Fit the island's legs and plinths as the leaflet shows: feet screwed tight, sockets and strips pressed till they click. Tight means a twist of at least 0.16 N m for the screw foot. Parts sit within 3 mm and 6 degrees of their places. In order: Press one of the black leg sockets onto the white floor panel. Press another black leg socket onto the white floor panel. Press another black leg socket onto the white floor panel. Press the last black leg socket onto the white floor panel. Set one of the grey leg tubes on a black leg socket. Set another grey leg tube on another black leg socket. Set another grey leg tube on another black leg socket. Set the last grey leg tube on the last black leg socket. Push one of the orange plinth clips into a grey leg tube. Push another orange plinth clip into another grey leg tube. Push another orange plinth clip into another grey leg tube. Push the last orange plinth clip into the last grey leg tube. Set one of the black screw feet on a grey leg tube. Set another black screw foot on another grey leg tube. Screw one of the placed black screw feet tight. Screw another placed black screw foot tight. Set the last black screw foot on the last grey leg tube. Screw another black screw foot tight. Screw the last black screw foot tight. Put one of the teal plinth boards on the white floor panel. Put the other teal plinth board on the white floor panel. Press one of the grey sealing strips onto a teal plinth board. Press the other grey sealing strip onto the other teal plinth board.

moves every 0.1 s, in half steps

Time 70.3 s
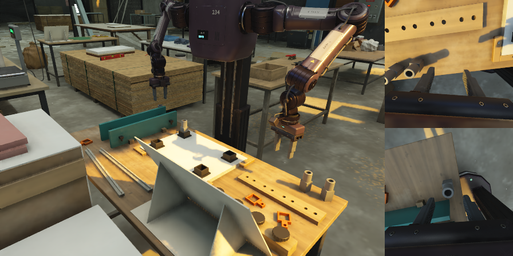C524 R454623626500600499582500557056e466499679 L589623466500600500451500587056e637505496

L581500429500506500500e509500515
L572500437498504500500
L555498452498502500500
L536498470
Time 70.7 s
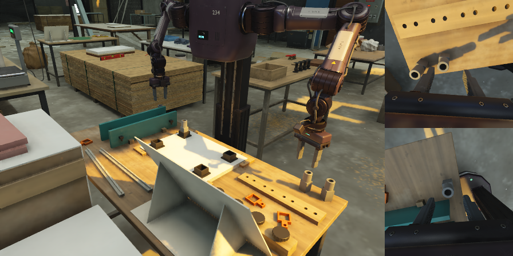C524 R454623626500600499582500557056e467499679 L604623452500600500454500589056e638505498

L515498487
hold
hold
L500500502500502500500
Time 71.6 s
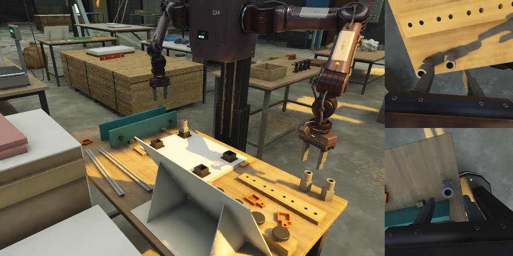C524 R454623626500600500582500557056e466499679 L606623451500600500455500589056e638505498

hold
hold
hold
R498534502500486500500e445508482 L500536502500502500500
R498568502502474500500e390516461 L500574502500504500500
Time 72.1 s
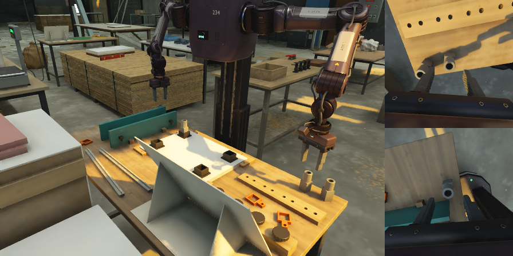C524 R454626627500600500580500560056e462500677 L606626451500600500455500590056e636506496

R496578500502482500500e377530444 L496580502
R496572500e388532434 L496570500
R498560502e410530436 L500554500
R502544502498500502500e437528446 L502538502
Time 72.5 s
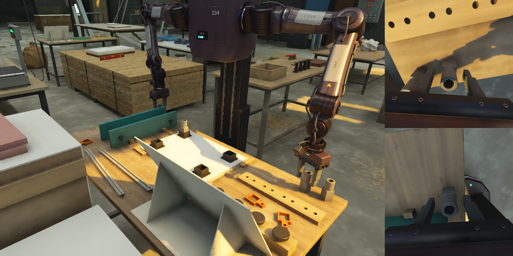C524 R453642626500600501575499566056e437507664 L605642451500600501457499590056e629510485

R504524502 L504518504
L504504504
hold
hold
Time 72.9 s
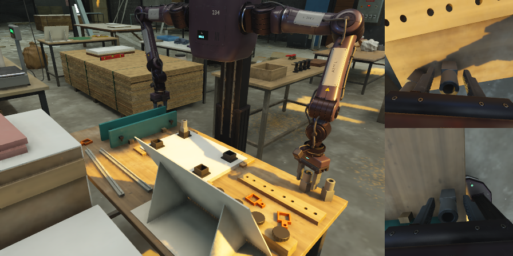C524 R454645626499600500575500566056e433509660 L606645451500600500457500590056e628511484

hold
hold
R498500502
L500498500
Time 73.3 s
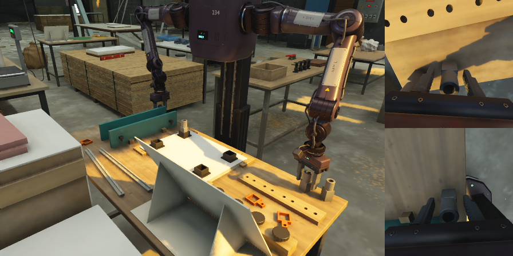C524 R453645626500600500575500566056e433509660 L606644451500600500457500590056e628511484

hold
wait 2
R500500502500500500460 L500500502500500500460
R500500502500500500460 L500500502500500500460
R500500500500500500460 L500498502500500500460
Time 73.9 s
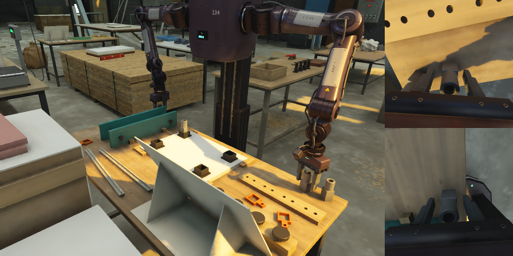C524 R453645626500600500575500566056e433509660 L605645451500600500457500590056e627511483

hold
R500500502500500500460 L500498502500500500460
R502500502500500500464 L502500502500500500470
hold
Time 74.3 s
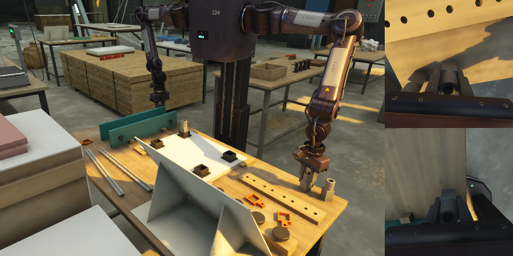C524 R453645626500600500575500566029e433509660 L605644451500600500457500590029e627511483

hold
R502474500 L500474502
R502430500 L500428502
R502404504e567422547 L500410506
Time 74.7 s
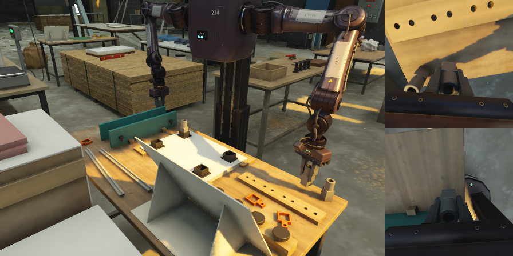C524 R453635626499600500575500566029e440503666 L605634450500600500457500590029e632508488

R502404506e554416526 L493424514
R498410498 L477450520500498498500
R493416482500500498500 L460472527500494498500
R489440459 L449486537500494500500
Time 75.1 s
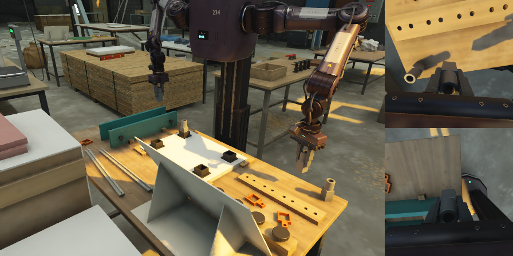C524 R453615624500600500575500566029e453487672 L599625456501600500454501589029e637506496

R483472429 L445494544500494500500
R480494406 L443498548500492500500
R481504398 L441498550500492500500
R487506393 L441498548500492500500
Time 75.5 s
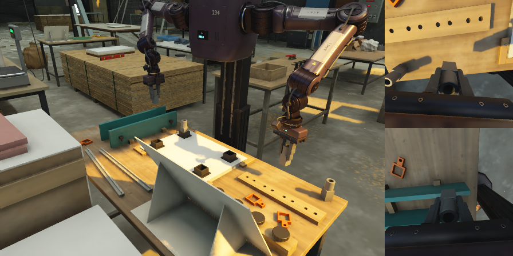C524 R449614603501600500575499566029e440499665 L586624466501600500449501586029e636506494

R499504392 L441498548502492502500
R509502392 L443498548502492502500
R517500393 L445498548500492500500
R523498395500498500500e441556370 L445498550500494500500
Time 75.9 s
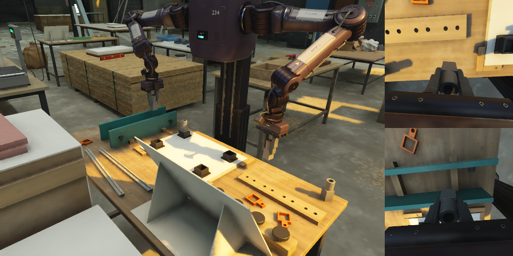C524 R451615579501600500575499567029e421516643 L573624477500600500444500583029e632508488

R525498395e453544365 L443498550500494500500
R523502395e469538368 L443500548500492500500
R525508395e481526368 L443498548500492500500
R523512395e491506365 L443498550500492500500
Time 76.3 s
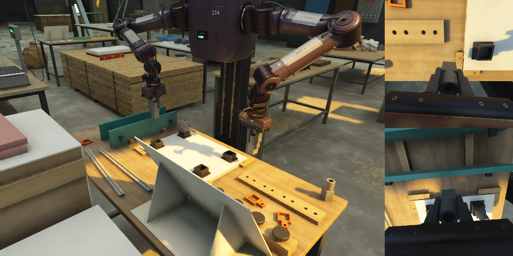C524 R455616555501600501574499567029e413524614 L560624487501600500439500579029e623512479

R523516397e503498370 L445498550500492500500
R523522399e516508385 L443498550500492500500
R523528401e525520399 L443498550500492502500
R520528413e530524416 L449498545500494500500
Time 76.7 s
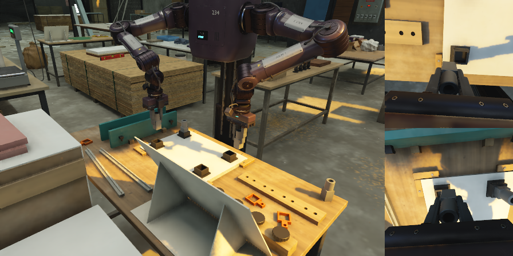C524 R460622532501600501574499567029e416526588 L548624498500600500435500576029e609518469

R515522433e526516438 L462496536500496500500
R509512460 L476496522500496500500
R505504486498500502500 L491498511
hold
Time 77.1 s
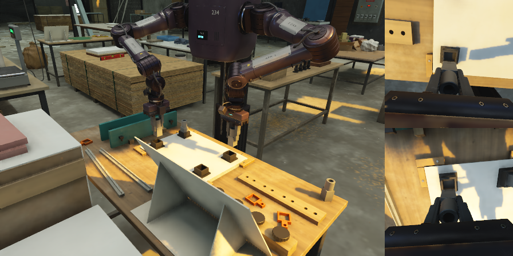C524 R462624524500600500574500567029e420528579 L543624501500600500433500574029e600521466

hold
hold
hold
hold
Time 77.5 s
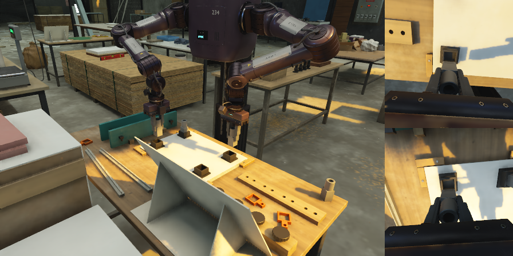C524 R462624524500600500574500567029e420528579 L543624501500600500433500574029e600521466

R498498504
hold
R500498504
hold
hold
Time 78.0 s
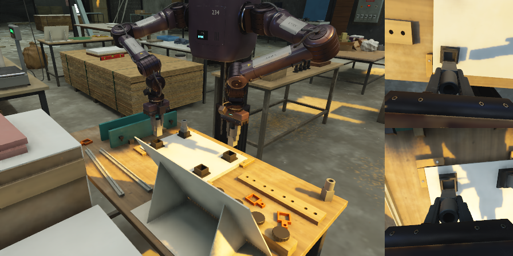C524 R461624525500600500574500567029e420528579 L543624501500600500433500574029e600521466

R491522511 L490522495
R485542519500498500500 L483544489
R489538517 L486540493
R495524508 L494524500e486508495
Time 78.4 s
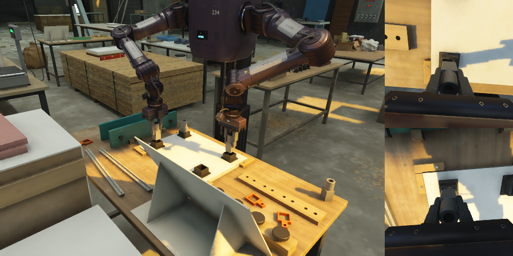C524 R459631527500600500574500568029e420531581 L541631499501600500433500574029e597524465

R500518504 L502518502e490504497
R502520502 L502520502
R502534500 L502534502500500502500
R500548504 L500546502
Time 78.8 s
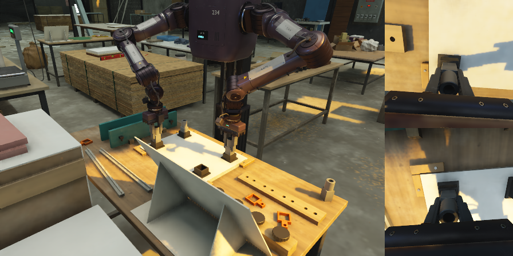C524 R459637527500600500574500568029e421534581 L541637499500600500433500574029e595526465

R498530504 L500530502
hold
R498506504 L500508502
R498500504 L500502502
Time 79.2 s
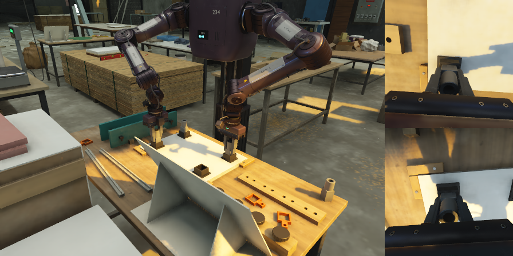C524 R460639527500600500574500568029e422535581 L541639499500600500433500574029e595527465

L500500502
R498498504
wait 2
L500500502500500500527
hold
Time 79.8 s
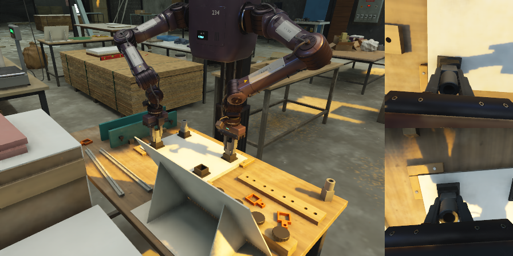C524 R459639527500600500574500568029e421535581 L541639499500600500433499574029e595527465

hold
hold
hold
hold
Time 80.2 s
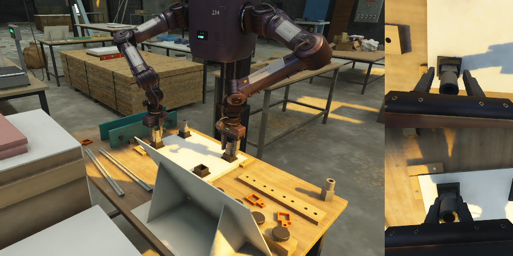C524 R459639527500600500574500568029e421535581 L541639499500600500433499574056e595527465

hold
hold
L500474502
L500428502
L510410495500496498500
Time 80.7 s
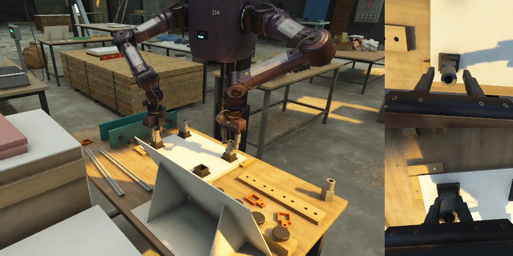C524 R459639527500600500574500568029e421535581 L541629499499600500433499574056e597524465

L529428482500492498500
L553458463498486500500
L574488447498480500500
L584502437500476500500
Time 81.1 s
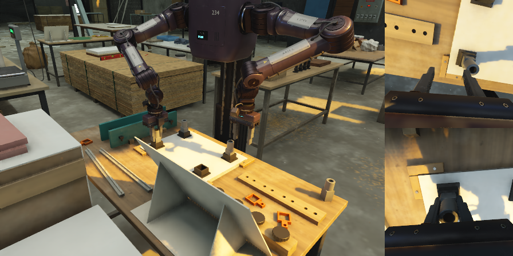C524 R459639527500600500574500568029e421535581 L554622489500600500424500565056e614515472

L588504436500474500500
L588502436500474500500
L586500438500476498500
L586500438500476498500e541480553
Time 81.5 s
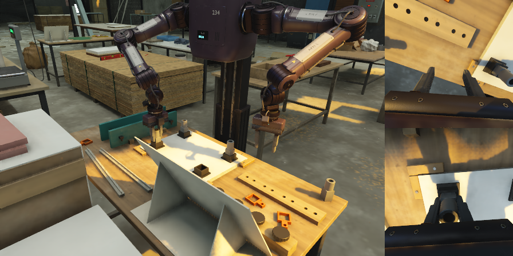C524 R459639527500600500574500568029e421535581 L574622474500600501413500549056e630508487

L586500436500474500500e535488548
L586500436498474500500
L588500438498476500500
L588500436500476500500
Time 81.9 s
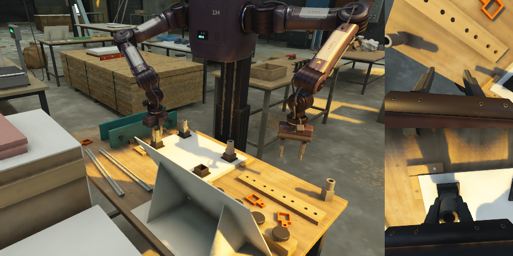C524 R459639527500600500574500568029e421535581 L593623459500600500405500532056e637505496

L587498434500476500500
L586498436500476498500
L586498438498474498500e498510494
L580498443498476500500
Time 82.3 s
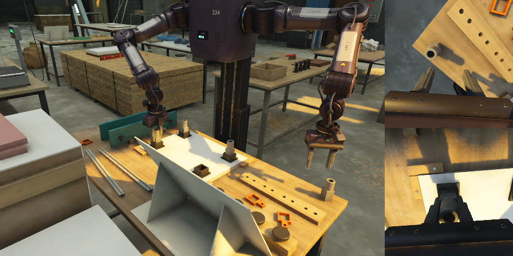C524 R459639527500600500574500568029e421535581 L612623445500600500401500513056e637505497

L567498452498482500500
L544498469500488498500
L519498489
L502498500498498500500
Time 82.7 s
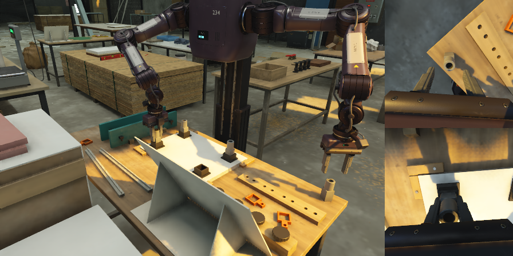C524 R459639527500600500574500568029e421535581 L620623438500600501400500505056e636506494

hold
R500500504
L500512502500492500500
L498536502500476500500
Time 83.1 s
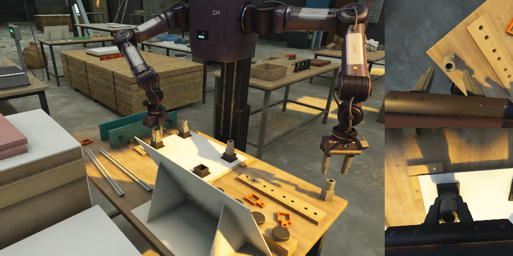C524 R459639527500600500574500568029e421535581 L620625438500600500400500500056e635506494

L496558502500474500500
L498568502500484500500
L500568502
L500562504
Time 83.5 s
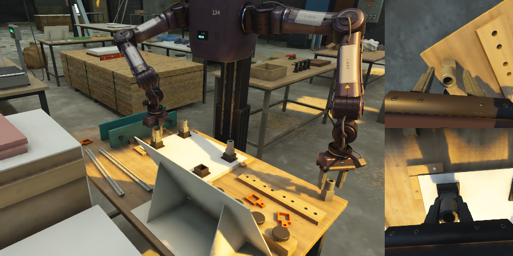C524 R459639527500600500574500568029e421535581 L620641438500600501401500489056e629510485

L500542506
L500516504
hold
hold
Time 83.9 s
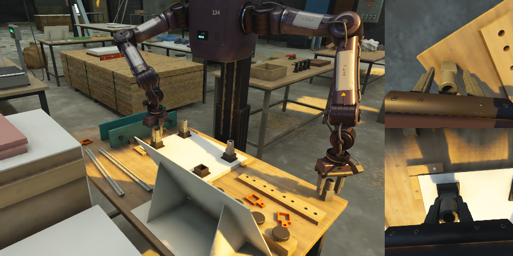C524 R459639527500600500574500568029e421535581 L620645439500600500401500489056e625512481

hold
L500498502
L500498502500500500460
L500498504500500500460
L500498504498500500460
hold
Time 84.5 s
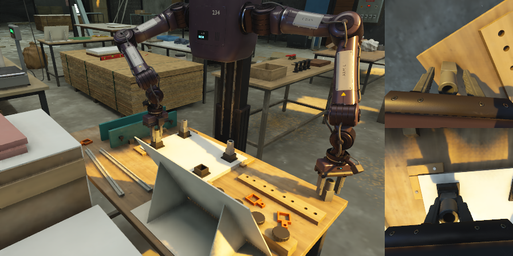C524 R459639527500600500574500568029e421535581 L620645439500600500401500489056e625512481

hold
hold
hold
hold
L500496502500500500460
